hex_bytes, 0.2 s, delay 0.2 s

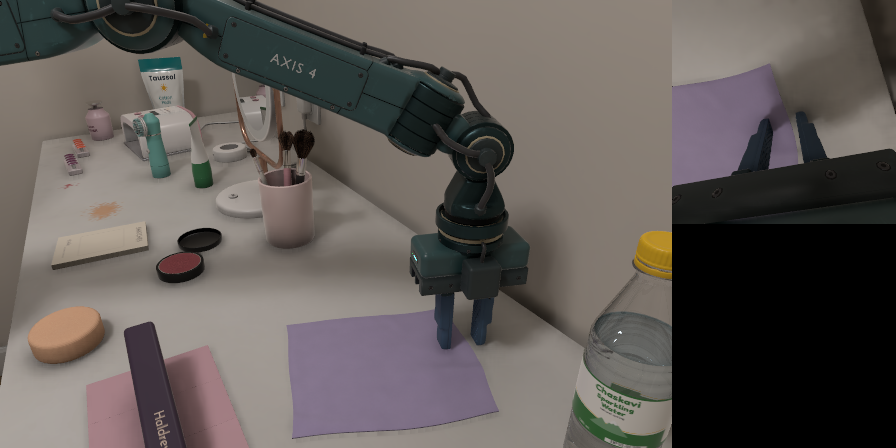R 125 360 438, 0 100 0, 99 0 13, 29. Camera 374, -2 44 90, 100 5 0

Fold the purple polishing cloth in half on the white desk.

8037F0800800800800FFF
